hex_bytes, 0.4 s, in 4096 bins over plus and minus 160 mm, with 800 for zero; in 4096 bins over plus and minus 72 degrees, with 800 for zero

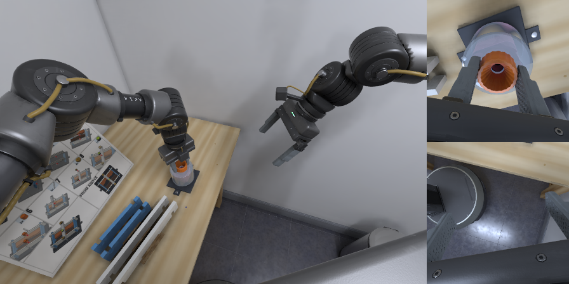R 159 421 360, -50 87 -7, -14 0 99, 110. L -119 605 418, 0 100 1, 78 0 63, 43. Base. Head -14 49. Camera 701, 0 75 66, 100 0 0

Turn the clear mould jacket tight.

80080080080080080000080080080080080080074B800800800800800
